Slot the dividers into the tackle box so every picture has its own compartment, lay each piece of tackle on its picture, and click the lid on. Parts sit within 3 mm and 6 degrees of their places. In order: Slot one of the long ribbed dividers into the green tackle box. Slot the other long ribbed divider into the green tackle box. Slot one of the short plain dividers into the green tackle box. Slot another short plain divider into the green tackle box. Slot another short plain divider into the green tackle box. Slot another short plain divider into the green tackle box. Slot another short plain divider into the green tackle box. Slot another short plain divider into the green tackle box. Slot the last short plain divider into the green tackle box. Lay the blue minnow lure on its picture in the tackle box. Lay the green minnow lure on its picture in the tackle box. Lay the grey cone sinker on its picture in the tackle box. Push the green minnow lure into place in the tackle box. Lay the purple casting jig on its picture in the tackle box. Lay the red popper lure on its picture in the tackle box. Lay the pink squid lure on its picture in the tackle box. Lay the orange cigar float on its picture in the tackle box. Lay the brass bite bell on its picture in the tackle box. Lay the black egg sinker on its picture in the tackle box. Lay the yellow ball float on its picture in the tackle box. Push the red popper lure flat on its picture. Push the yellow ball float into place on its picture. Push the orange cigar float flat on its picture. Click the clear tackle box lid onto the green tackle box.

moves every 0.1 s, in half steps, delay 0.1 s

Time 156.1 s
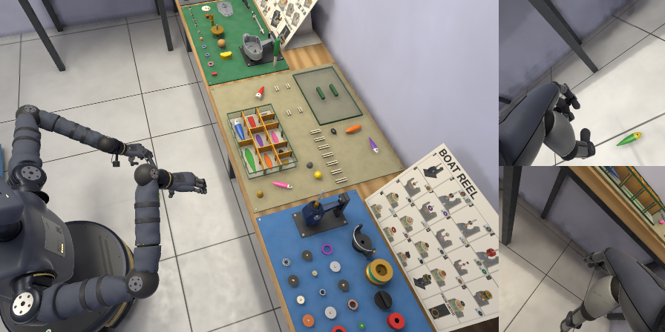C558 R452773390500600500593500538096t515488623i521606624m504606625r487607622l472604602e431753305 L379857471504600501406504466025t517480609i516424612m506456574r490460566l479461559e283774473

Lt499529512i500476509
Lt500521504
Lt498510499i501494498
Lt498504499
hold
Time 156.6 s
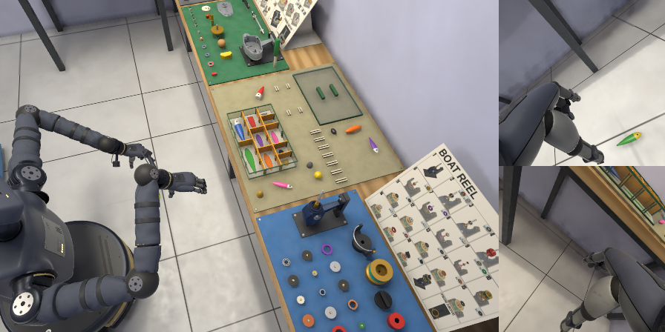C558 R452773390500600500593500538096t515488623i521606624m504606625r487607622l472604602e431753304 L379857471504600501406504466067t517510624i515401626m506456574r490460566l479461559e283774474

hold
hold
hold
L500512500t501493501i500506500
L500528500t501489501i500511500
L500548500t500486501
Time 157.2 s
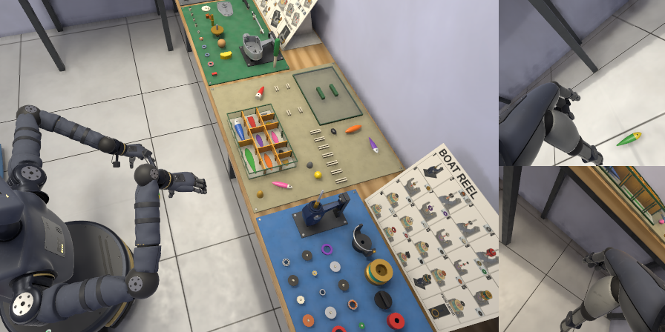C558 R452773390500600500593500538096t515488623i521606624m504606625r487607622l472604602e431753304 L379860471504600501406504466060t515506624i515405626m506456574r490460566l479461559e284775474

L500564500t500487500i500510499
L500580500t500488500i500512500
L500592500t500487500i500513500
L500598500t500488500i500513500
L502600499t500489500i500510500
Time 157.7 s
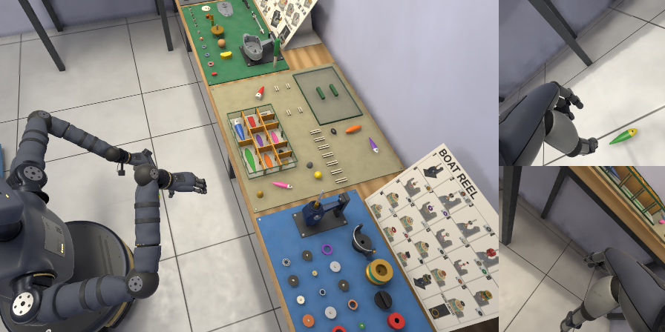C558 R452773390500600500593500538096t515488623i521606624m504606625r487607622l472604602e431753304 L379879471504600501406504466034t515488624i515421625m506456574r490460566l479461559e289783474

L502598499t500491500i500505500
L501598502t500502500i500501500
L501598502t500491498i501512497m500500499r500500499l500500499
L500596500t500498500i500502500m500500501r500500501l501500500
L500582500t500491499i500507499m500500499r500500499
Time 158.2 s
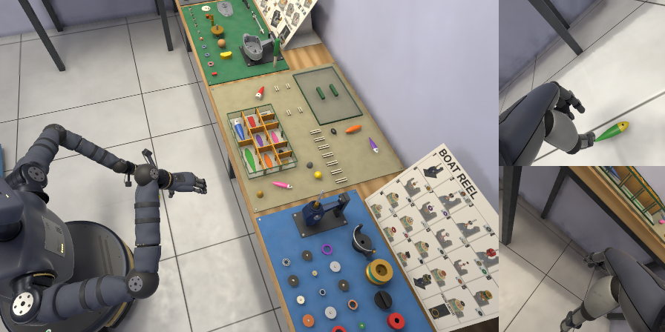C558 R452773390500600500593500538096t515488623i521606624m504606625r487607622l472604602e431753304 L380908471504600501406504466016t515476624i516435624m506456573r490460566l479461559e298805469

L500566500t502481495i502516495m500500497r500500497l500499498e519550476
L503546501t500501501i500497501m500500501r501500500l500500501
L502530499i499492502m500500502r500500501l500500501
L500514500m500500502
L500504500
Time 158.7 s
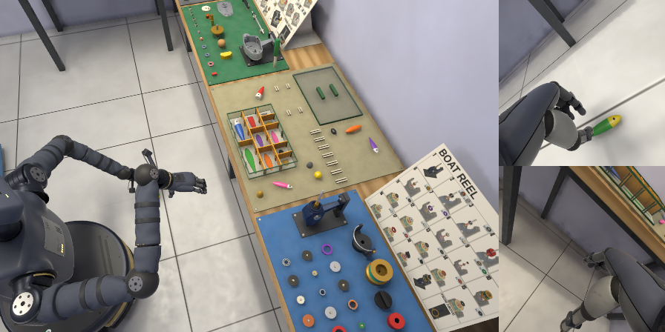C558 R452773390500600500593500538096t515488623i521606624m504606625r487607622l472604602e431753304 L380920471504600501406504466015t515474624i516432625m506456574r490460566l479461560e301813465

Lt500501500
hold
L500502500
L500514500
L500530500
L500546500
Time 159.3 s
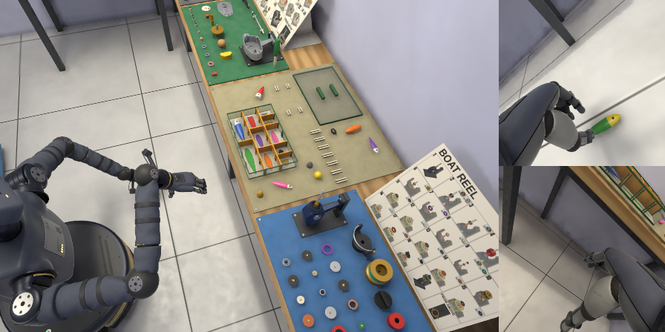C558 R452773390500600500593500538096t515488623i521606624m504606625r487607622l472604602e431753304 L380922471504600501406504466018t515476625i515430625m506456574r490460566l479461560e301815464

L503554501
L500550500
L500538500502500499500
L498526501
L500516500
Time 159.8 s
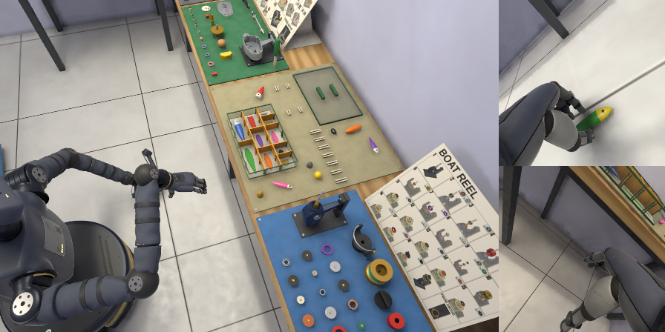C558 R452773390500600500593500538096t515488623i521606624m504606625r487607622l472604602e431753304 L380934471504600501406504466018t515476625i515430625m506456574r490460566l479461560e304825456

L500508500
hold
hold
L502502499498500505500t500495500i500504500
L503502501497500508500t500494500i500505500
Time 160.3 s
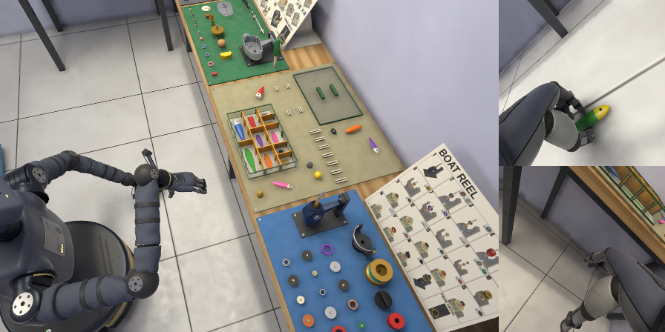C558 R452773390500600500593500538096t515488623i521606624m504606625r487607622l472604602e431753304 L380936471504600501406504466018t515476625i515430625m506456574r490460566l479461560e305827454

R500500500 Li500505500
Lt500493500i500505500
Lt500494500i500505500
Lt500494500i500506500
Lt500496499i500503499
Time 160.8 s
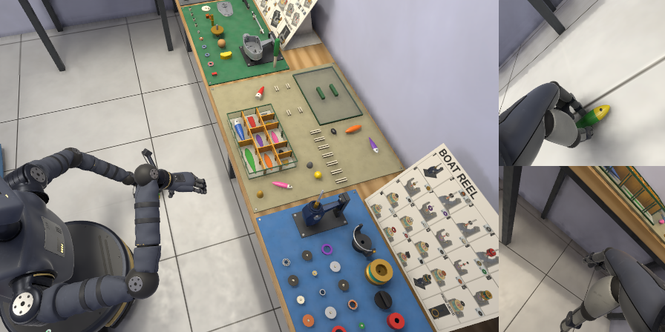C558 R451773390500600500593500538096t515488623i521606624m504606625r487607622l472604602e431753304 L380936471501600500406500466009t515471625i515437626m506457574r490460566l479461560e308825457

Lt501492497i501506498m500500499r500500499l500500499
Lt501490496i501508497m500500497r500500497l500500497
Lt500489497l501500497
Lm500500497r500500497
Lm500500497r500500497l501499498
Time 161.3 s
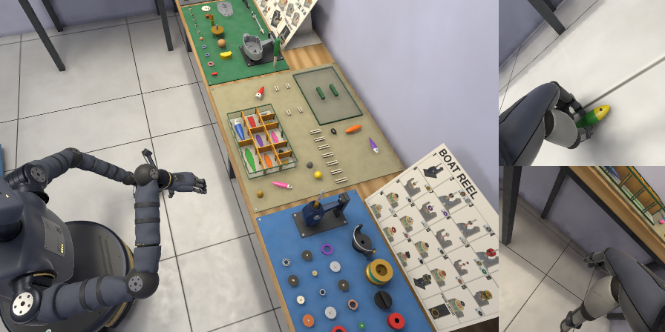C558 R452773390500600500593500538096t515488623i521606624m504606625r487607622l472604602e431753304 L380936472501600500406501466008t515470624i515438625m506456571r490460563l479461557e308825456

Lt501491498m500500497l500500498
L500496500
L500492500i501508498m500500497r500500497l500500498
L501488502
L500484500
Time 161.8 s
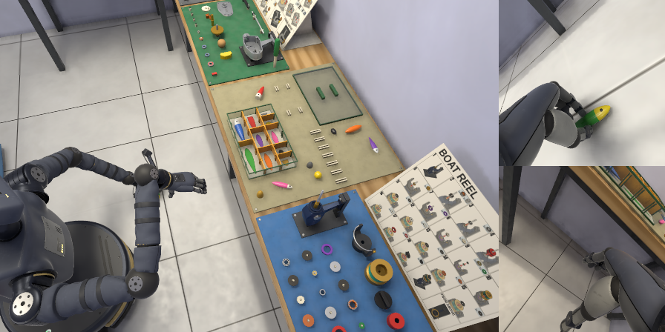C558 R452773390500600500593500538096t515488623i521606624m504606625r487607622l472604602e431753304 L380935471501600500406501466007t515469625i515438625m507456567r490460560l479460554e308824457

L500480500m500499498r500499499l500499498
L500482500t500497499m500499498
L500488500r500499499l500499499
Lt499501502i499499502m500501509r500501508l500502507
hold
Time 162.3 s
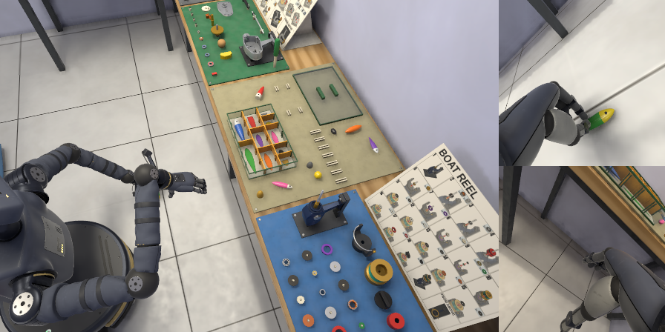C558 R452773390500600500593500538096t515488623i521606624m504606625r487607622l472604602e431753304 L380931471501600500406501466000t515460622i516445624m507455565r490459558l478459552e307821460

Lt500500502i500500502
Lt500496500i500504500
L499498503t500506500i499495500
L498496505t500516500i499485500
L496492512501500497500t500516500i499485500
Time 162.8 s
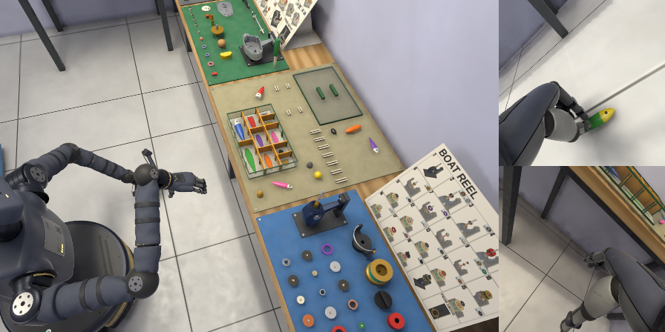C558 R452773390500600500593500538096t515488623i521606624m504606625r487607622l472604602e431753304 L380931472501600500406501466000t515463624i516444626m507456574r490460566l478461559e307821460

L493488520
L489486528501500497500
L490484530501500497500
L490486525501500497500
L493488520501500497500
